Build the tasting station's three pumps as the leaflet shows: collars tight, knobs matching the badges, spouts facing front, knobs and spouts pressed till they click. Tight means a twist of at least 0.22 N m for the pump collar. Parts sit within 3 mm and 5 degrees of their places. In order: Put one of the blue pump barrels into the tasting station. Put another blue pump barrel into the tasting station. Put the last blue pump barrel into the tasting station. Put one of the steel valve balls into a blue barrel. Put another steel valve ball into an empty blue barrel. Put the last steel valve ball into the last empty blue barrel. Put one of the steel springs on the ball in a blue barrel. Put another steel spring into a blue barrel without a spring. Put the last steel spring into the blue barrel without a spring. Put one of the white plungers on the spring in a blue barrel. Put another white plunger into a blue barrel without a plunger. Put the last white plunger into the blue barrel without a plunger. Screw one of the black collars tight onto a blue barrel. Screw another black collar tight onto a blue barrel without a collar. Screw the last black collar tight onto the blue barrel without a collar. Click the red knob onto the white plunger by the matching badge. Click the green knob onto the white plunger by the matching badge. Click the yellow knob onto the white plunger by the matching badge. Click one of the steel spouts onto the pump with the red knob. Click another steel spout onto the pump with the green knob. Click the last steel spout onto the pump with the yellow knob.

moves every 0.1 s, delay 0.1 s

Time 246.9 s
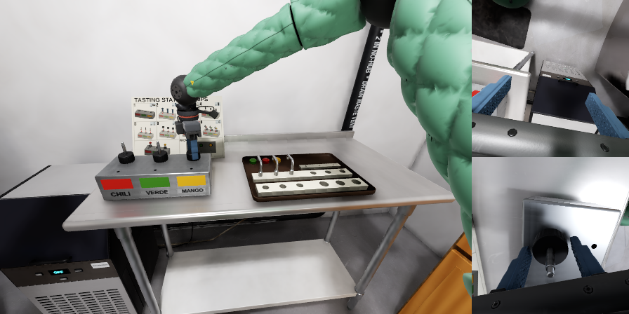C528 R458573397501600500551499414058e561470339 L359537318500600499401500489110e314503201 E494527

R502499499500449500500
R501499499500449500500e508526518
R500498499500449500500
R500498498500449501500
R501499499500448501500e506527516
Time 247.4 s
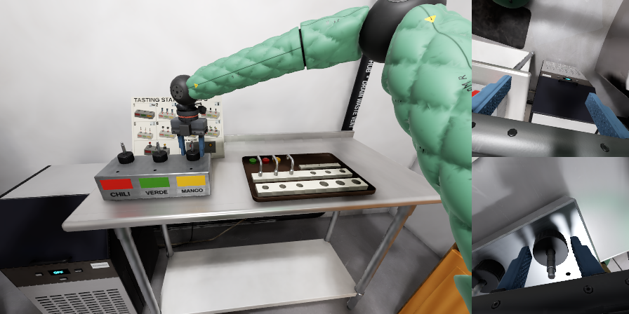C528 R456573397501600501600499495058e570483347 L358537318500600499401500489110e314503201 E494527

R502499499500448500500
R502499499500449500500
R501499499500448500500e502525513
R501499499500448500500
R501498499500449500500e500522511
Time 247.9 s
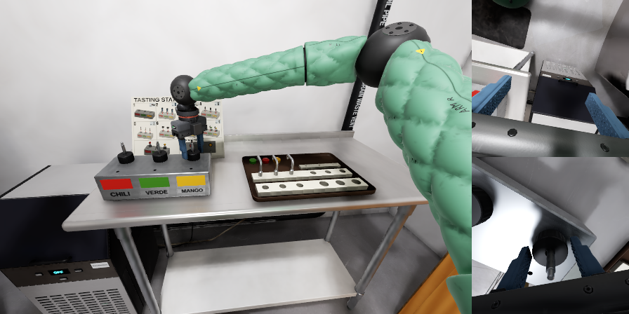C528 R456573396500600501558499582058e575495354 L358536318500600499401500489110e314503201 E494527

R501499499500449500500
R501499499500448501500e499522510
R501499499500449500500
R501498498500449500500
R501499499500449500500e498521509
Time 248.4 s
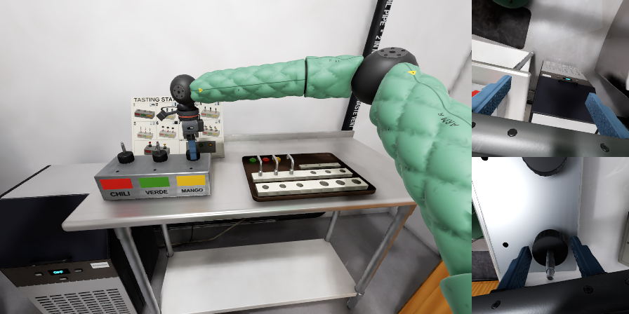C528 R456573395499600501463499593058e578505358 L358536318500600499401500489110e314503201 E494527

R502499499500448500500
R501498499500451500500e496517507
R501499499500469500500
R501499499500489500500
hold
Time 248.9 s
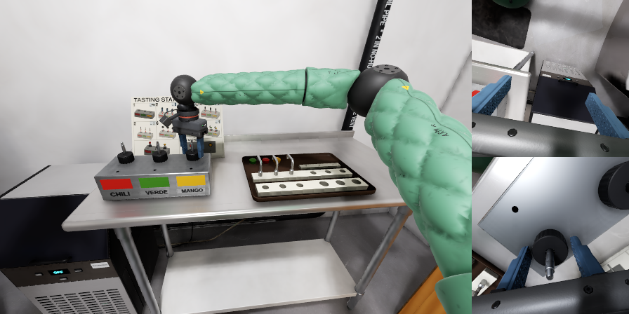C528 R457573395499600500409499541058e579513361 L358536317500600499401500489110e314503201 E494527

R501498499500500500500
R501498499
R501498499500500500485
hold
hold
hold
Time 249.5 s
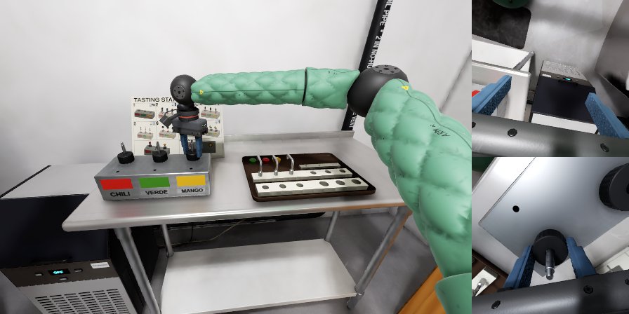C528 R457573395499600499409500540046e579513361 L358536318500600499401500489110e314503201 E494527

R501499499500502500500
R501499499500520500496
R501499499500541500500e493491498
R501499499500549500500
R501499499500551500500e492487496
R501499499500553500500
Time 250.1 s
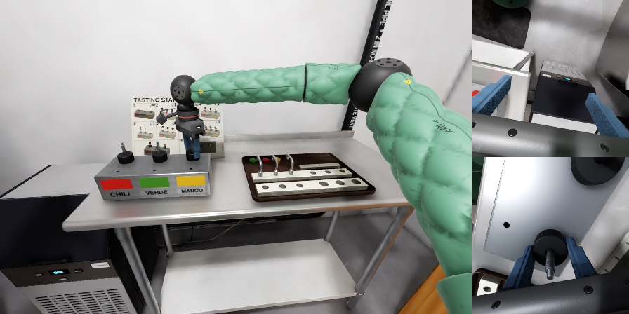C528 R457573395499600500439500580046e578509360 L358537318500600499401500489110e314503201 E494527

R501499499501551500500
R501499499501552500500e490484495
R501499499500552500500
R502498499500551500500
R502498499500551500500e488483493
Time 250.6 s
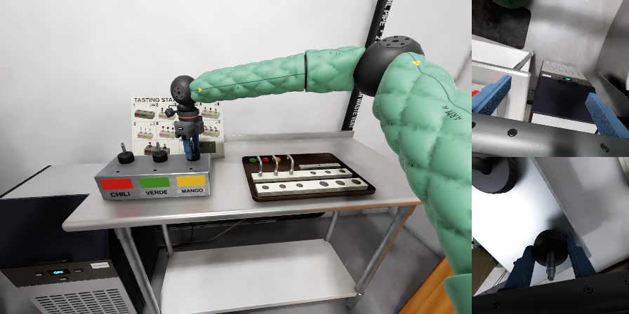C528 R456573395499600501535500594046e576500356 L358537318500600499401500489110e314503201 E494527

R502498499500552500500
R501498499500553499500
R501498499500552499500e484482492
R501498499500551500500
R501498499500551500500
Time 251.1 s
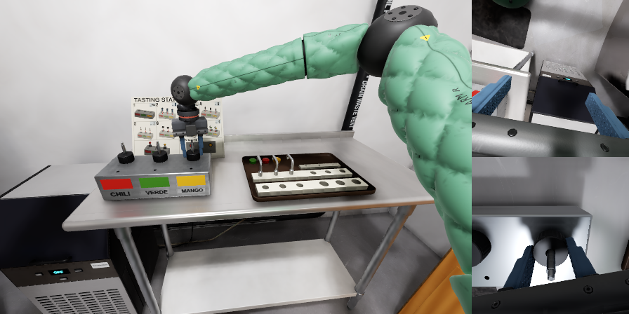C528 R456573397500600501598500522045e572488350 L358536318500600499401500489110e314503201 E494527

R501498499500552499500e481480489
R501498499500552499500
R501498499500551499500
R501498499500540499500
R501498499501528500500
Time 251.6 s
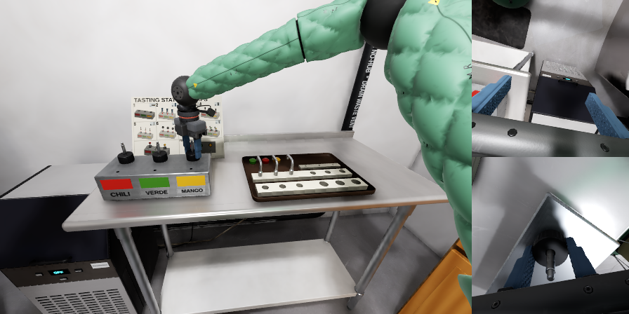C528 R457573397501600500568499426046e564475342 L358537318500600499401500489110e314503201 E494527

R502498499501515500500
hold
hold
hold
hold
R501498499500501500514
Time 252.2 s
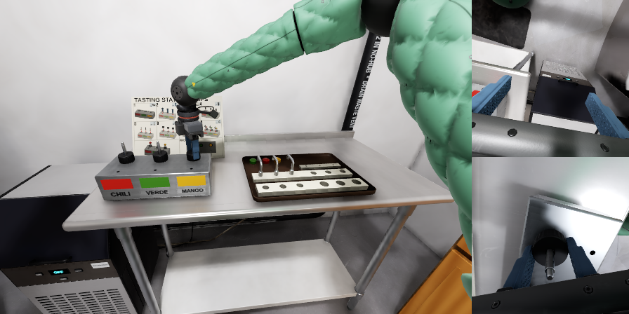C528 R458573397501600500554499416046e564473341 L359537318500600499401500489110e314503201 E494527

R501498499500501500509
hold
hold
R501498499500490500500
R501498499500468500500
R502499499500452500500e509526518
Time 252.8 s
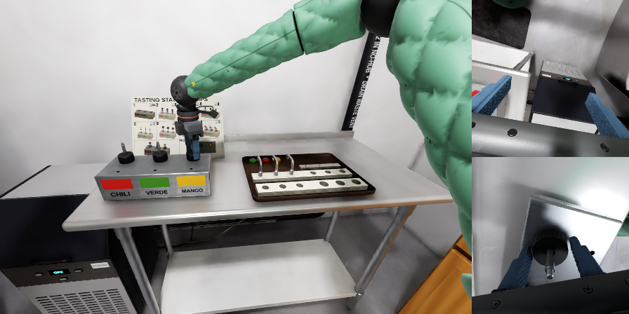C528 R457573397501600500558499419055e564474341 L359537318500600499401500489110e314503201 E494527

R502499500500447500500
R501499499500446500500
R501499499500446500500e506527517
R501499499500445500500
R501498498500446500500
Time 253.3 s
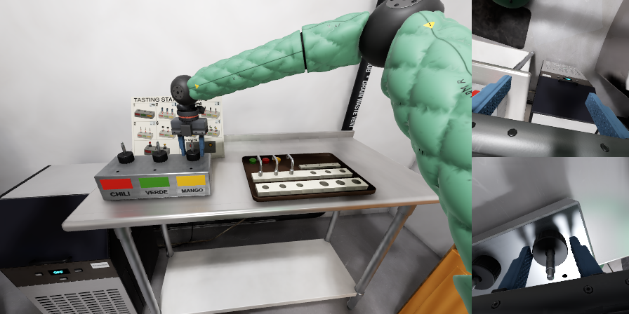C528 R456573397501600501600499504055e571486349 L358536318500600499401500489110e314503201 E494527

R502493499500456500500e502520511
R501481499500479500500e497504503
R501469499500494500500e495495498
R501464498e495491496
R502467499500498501500e495493497
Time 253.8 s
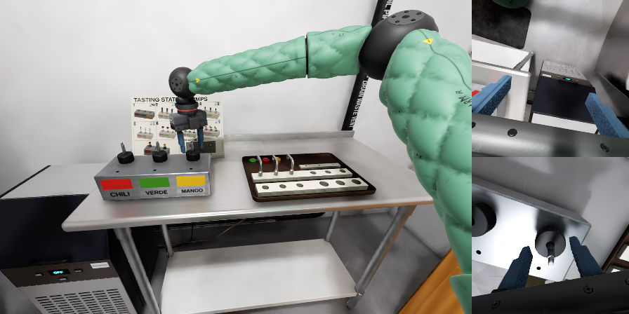C528 R456566396500600501579499561055e575491351 L358537317500600499401500489110e314503200 E494527

R504476501500492501500
R508487503500487500500
R512492505500485500500
R516496506500484500500
R520498508500483500500
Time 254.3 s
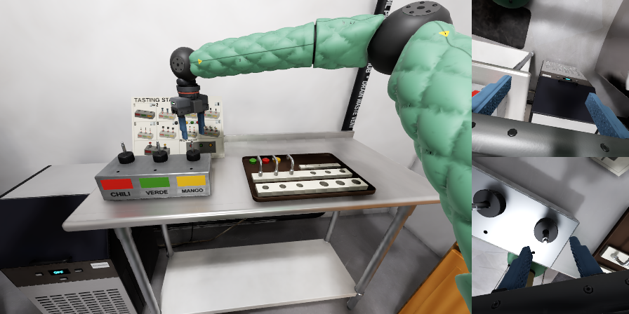C528 R459555397500600501568499574055e578489350 L358537318500600499401500489110e314503201 E494527

R524500510500482500500
R528501512500482500500
R532503515500482500500e517515503
R535506517500482500500e518515503
R538508517500482500500
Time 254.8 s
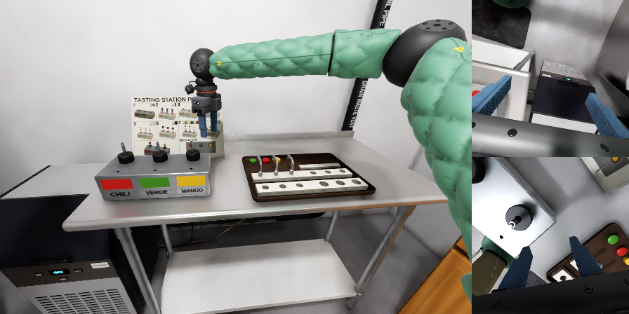C528 R472556404499600501539499592055e589495351 L358536318500600499401500489110e314503201 E494527

R539510517500482500500
R539512518500481500500
R538512518500481500500
R538513518500481500500e517517501
R537514517500481499500
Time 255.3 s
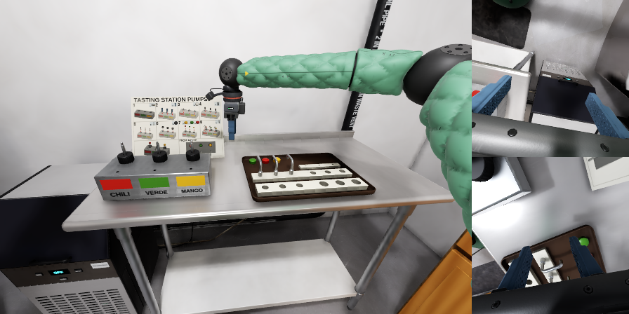C528 R493562414499600500504500600055e604505351 L358537318500600499401500489110e313504201 E494527

R536514517501482500500
R537517517501481500500
R534518516500481500500
R530518515500482500500
R527518513500482500500e507515501
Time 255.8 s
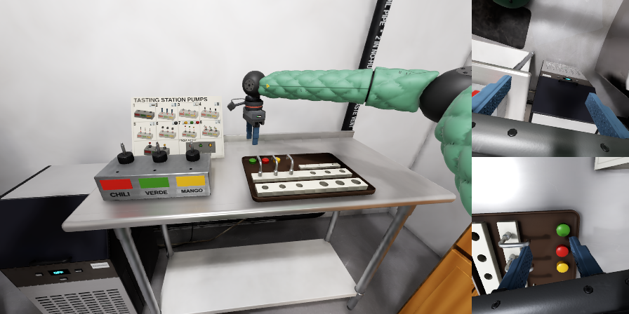C528 R513572424499600500467499594055e616515349 L358537318500600499401500489110e313504201 E494527

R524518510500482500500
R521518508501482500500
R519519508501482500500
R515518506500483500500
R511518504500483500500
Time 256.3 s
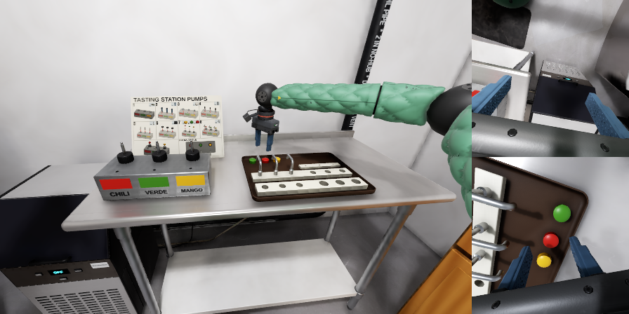C528 R525583430499600500437499577055e622522348 L358536317500600499401500489110e313504201 E494527

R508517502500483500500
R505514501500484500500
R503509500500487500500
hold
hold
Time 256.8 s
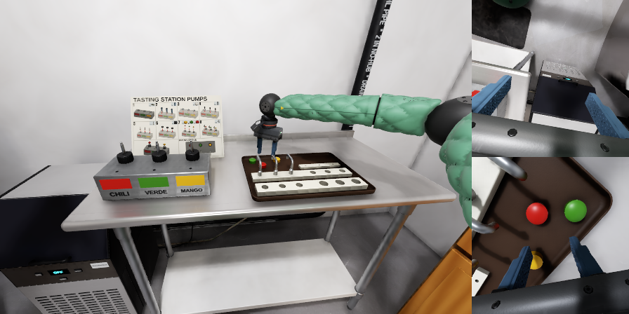C528 R529591431499600499417499555055e624528348 L358536317500600499401500489110e313504200 E494527

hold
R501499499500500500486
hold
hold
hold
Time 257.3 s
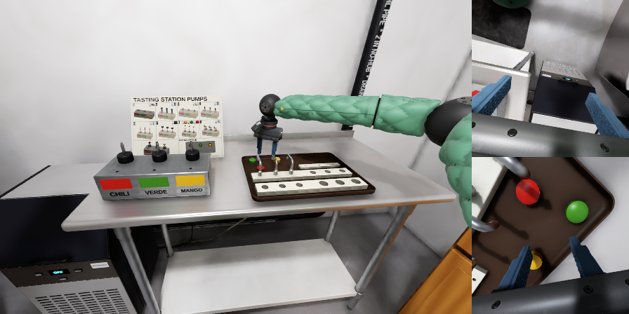C528 R529592431499600499416500554041e624529348 L358536318500600499401500489110e313504201 E494527

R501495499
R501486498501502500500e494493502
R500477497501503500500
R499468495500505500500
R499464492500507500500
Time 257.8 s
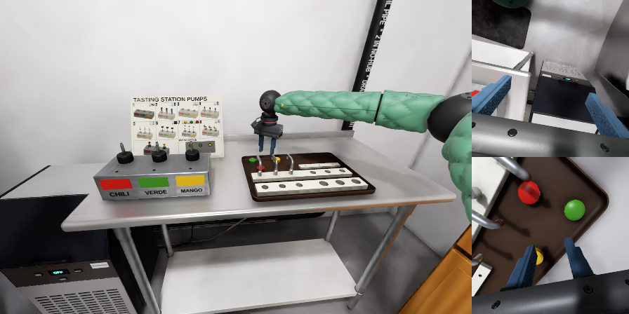C528 R529585431499600500418499557041e624524347 L358536317500600499401500489110e313504200 E494527

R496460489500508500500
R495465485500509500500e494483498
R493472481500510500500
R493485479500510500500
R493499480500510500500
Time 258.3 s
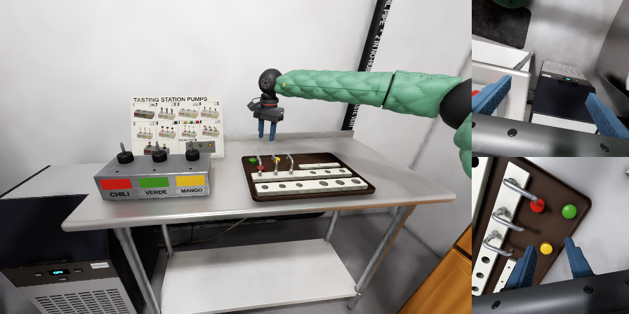C528 R526568424499600500427499569041e624516345 L358536318500600499401500489110e313504201 E494527

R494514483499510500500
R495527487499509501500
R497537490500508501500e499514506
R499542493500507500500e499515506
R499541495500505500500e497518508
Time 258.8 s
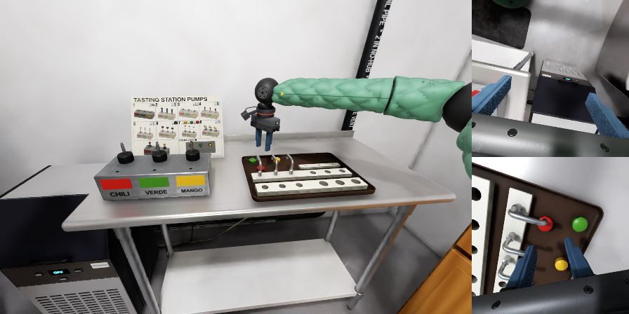C528 R522579416499600500441499581041e626519344 L358536318500600499401500489110e313504201 E494527

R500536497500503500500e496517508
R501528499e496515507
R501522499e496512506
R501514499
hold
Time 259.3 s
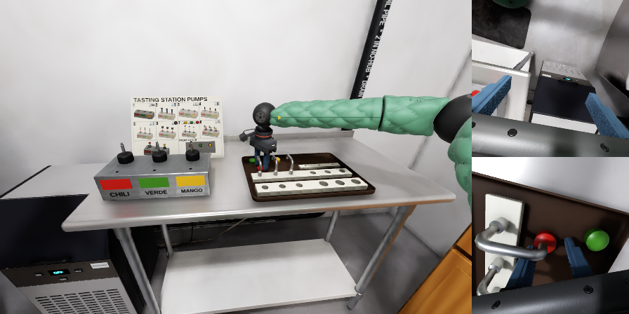C528 R521597415499600500445500584042e626526347 L358537318500600499401500489110e313504201 E494527

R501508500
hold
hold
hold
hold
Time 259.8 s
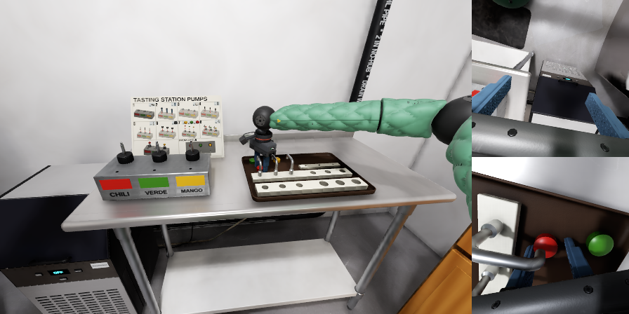C528 R521600415499600500445500584041e626527346 L358537318500600499401500489110e313504200 E494527

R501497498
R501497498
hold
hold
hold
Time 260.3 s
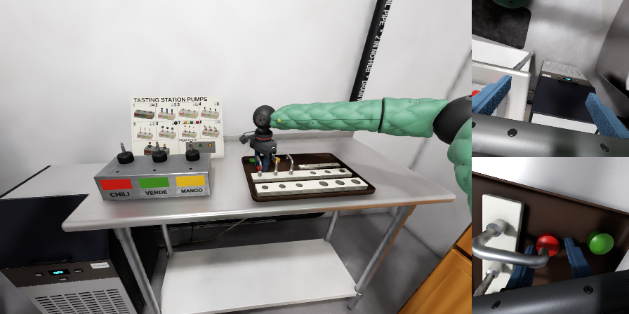C528 R521599415499600500445500584041e627527346 L358537318500600499401500489110e313504201 E494527

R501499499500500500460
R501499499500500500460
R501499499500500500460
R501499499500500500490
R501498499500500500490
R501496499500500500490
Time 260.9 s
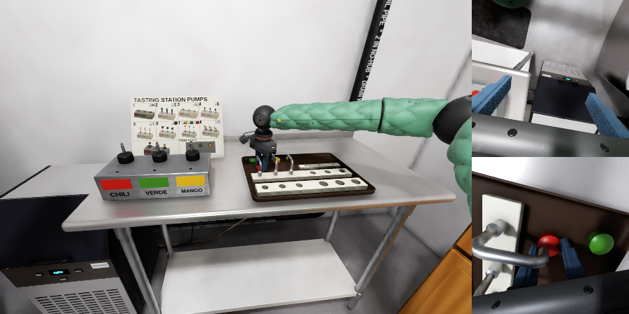C528 R521599415499600500445500584030e626527347 L358537318500600499401500489110e313504201 E494527

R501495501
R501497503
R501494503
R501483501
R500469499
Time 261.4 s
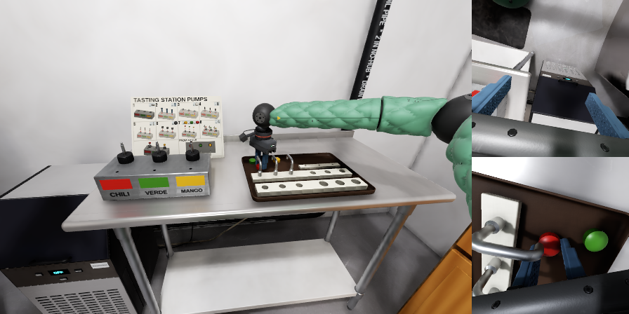C528 R521595416499600500445500584030e626525346 L358537318500600499401500489110e313504200 E494527

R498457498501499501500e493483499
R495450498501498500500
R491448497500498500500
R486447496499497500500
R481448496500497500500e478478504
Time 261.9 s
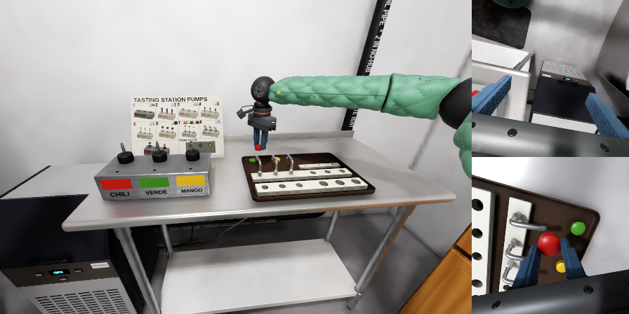C528 R518572416499600500443499582030e624517345 L358536318500600499401500489110e313504201 E494527

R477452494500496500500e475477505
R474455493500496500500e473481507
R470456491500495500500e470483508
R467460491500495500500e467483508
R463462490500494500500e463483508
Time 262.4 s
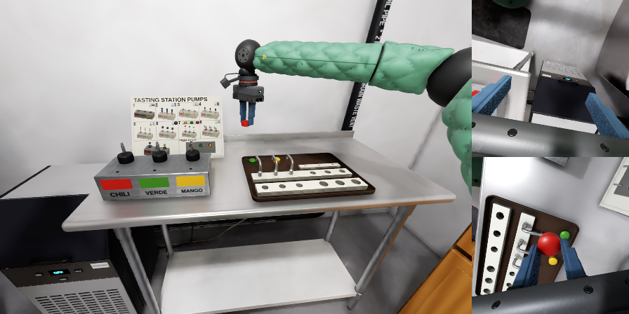C528 R503547412499600500436500577030e612505346 L358537318500600499401500489110e313504201 E494527

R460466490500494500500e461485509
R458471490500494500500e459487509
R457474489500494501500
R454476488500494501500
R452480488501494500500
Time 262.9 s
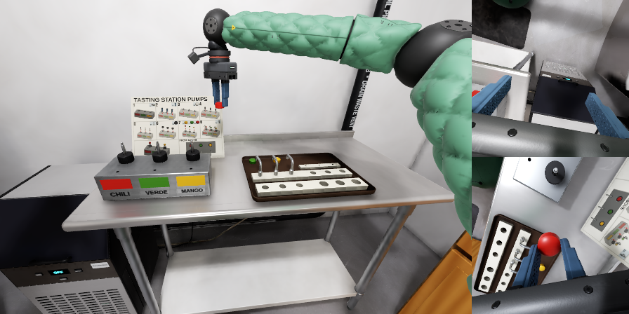C528 R480530407499600499428500569030e593495349 L358537318500600499401500489110e314503201 E494527

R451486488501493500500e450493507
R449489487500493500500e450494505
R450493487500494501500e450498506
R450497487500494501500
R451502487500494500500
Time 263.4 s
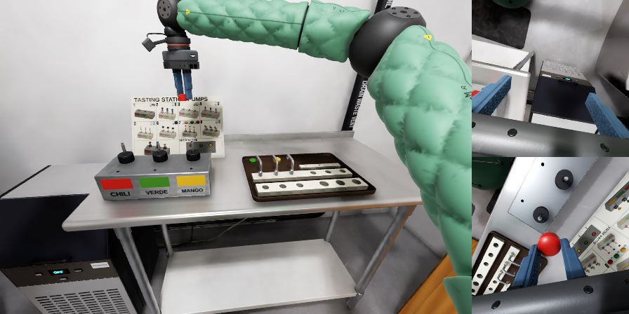C528 R451524401499600499420500560030e569490352 L358537318500600499401500489110e314503201 E494527

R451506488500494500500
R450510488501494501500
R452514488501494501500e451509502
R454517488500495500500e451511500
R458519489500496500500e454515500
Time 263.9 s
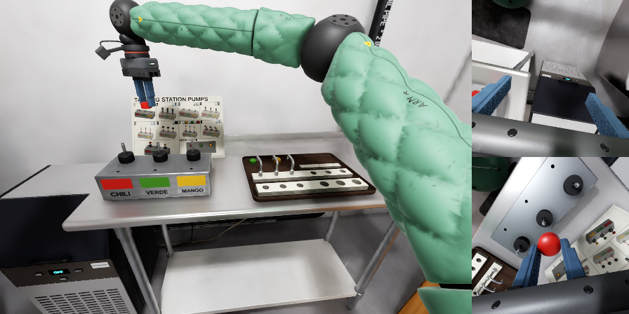C528 R423531394499600499413500550030e545493353 L359537318500600499401500489110e314503201 E494527

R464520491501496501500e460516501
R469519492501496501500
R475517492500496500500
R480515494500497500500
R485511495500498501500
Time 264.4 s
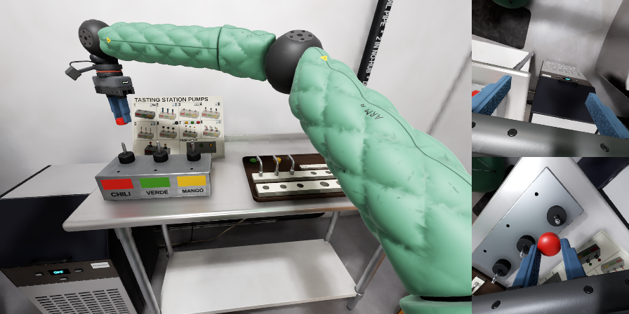C528 R404543390500600499410500543030e525500353 L359537318500600499401500489110e315503201 E494527

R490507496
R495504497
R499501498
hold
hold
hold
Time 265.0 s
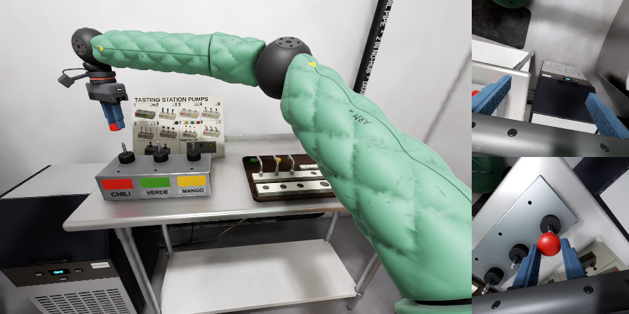C528 R401546389499600499409499542030e522501353 L359537318500600499401500489110e315503201 E494527

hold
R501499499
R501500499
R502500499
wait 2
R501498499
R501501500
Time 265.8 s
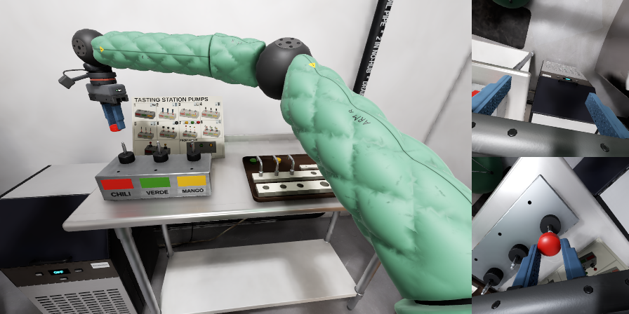C528 R401546389499600499409499542030e522501353 L359537318500600499401500489110e315503201 E494527

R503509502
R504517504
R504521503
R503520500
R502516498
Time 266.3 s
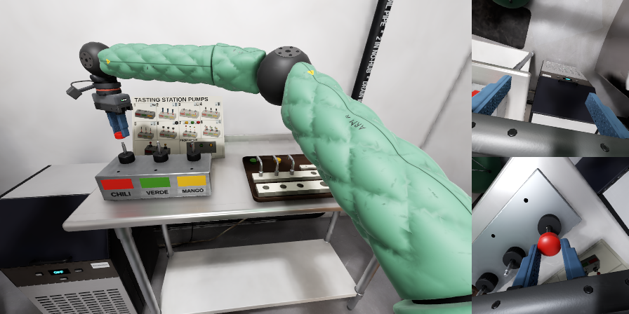C528 R401554391499600499409499542030e523505355 L359537318500600499401500489110e315503201 E494527

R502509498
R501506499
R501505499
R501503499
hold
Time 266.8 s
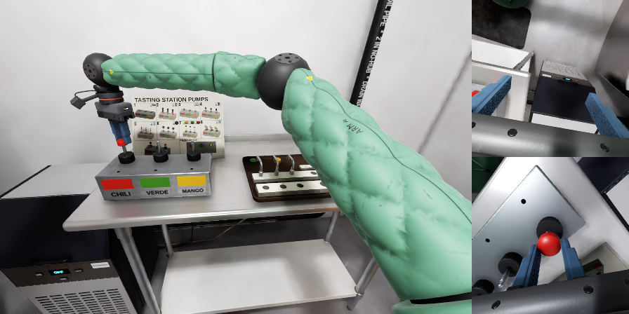C528 R401559391499600499409499542030e524508357 L359537318500600499401500489110e315503201 E494527

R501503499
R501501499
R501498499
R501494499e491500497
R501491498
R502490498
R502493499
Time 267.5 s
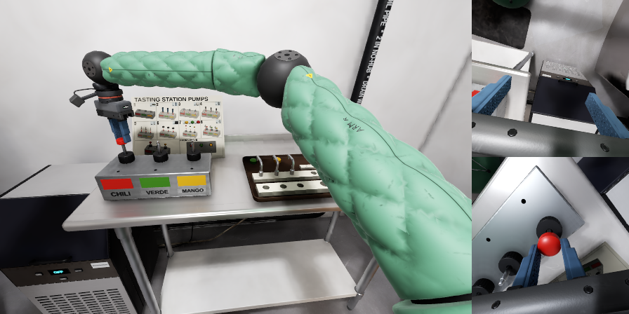C528 R401558391499600499409500542030e524506356 L359537318500600499401500489110e315503201 E494527

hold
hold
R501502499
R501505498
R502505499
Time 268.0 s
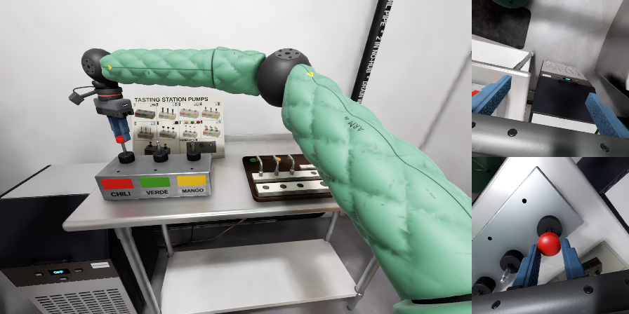C528 R401557391499600499409499542030e524506356 L359537318500600499401500489110e315503201 E494527

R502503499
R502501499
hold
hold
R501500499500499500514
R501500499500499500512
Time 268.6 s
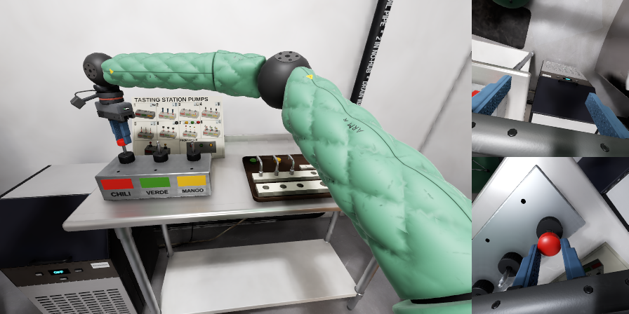C528 R401559391499600499409499542030e524507356 L359537318500600499401500489110e315503201 E494527

hold
hold
R502492498
R503482498
R506480500
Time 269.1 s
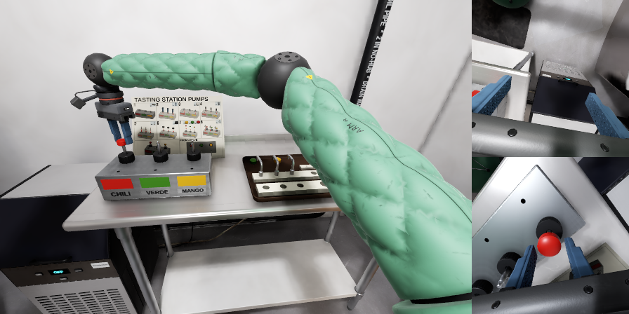C528 R402559391499600499409499542042e524507356 L359537318500600499401500489110e315503201 E494527

R510486502
R517492505
R523496507
R530499509
R536501511
